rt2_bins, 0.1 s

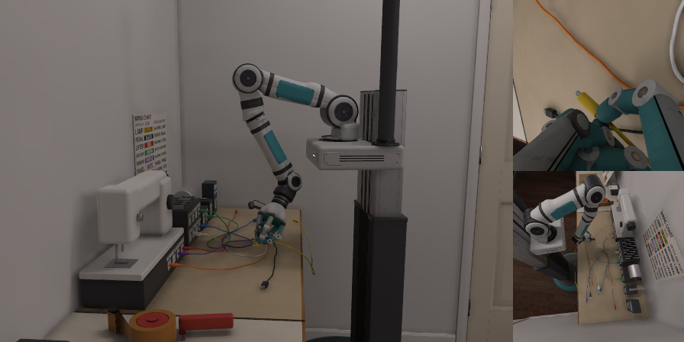R 351 144 74, 44 50 -75, -84 -5 -53, 24, tips 0 25 113, 9 -1 134, -15 -19 79, -5 9 134, -27 -8 147. Base. Camera 384 1657 561, -1 -99 -15, -100 1 0

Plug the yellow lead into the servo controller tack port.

0 135 111 128 129 128 114 218 128 128 128 128 128 128 128 128 128 128 128 128 128 128 128 128 128 128
